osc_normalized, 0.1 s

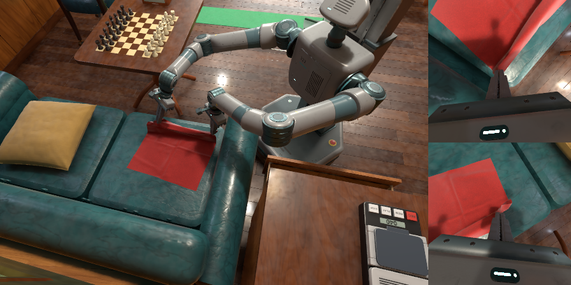R 793 -341 551, 46 4 -89, 13 -99 2, 2. L 578 -129 535, 13 0 -99, -1 -100 0, 2. Camera 885 471 1604, -22 -44 -87, -85 52 -5

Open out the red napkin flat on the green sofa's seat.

[0.073, 0.079, 0.090, -0.018, -0.082, 0.013, 1.00, 0.079, 0.078, 0.098, 0.001, -0.045, -0.009, 1.00]
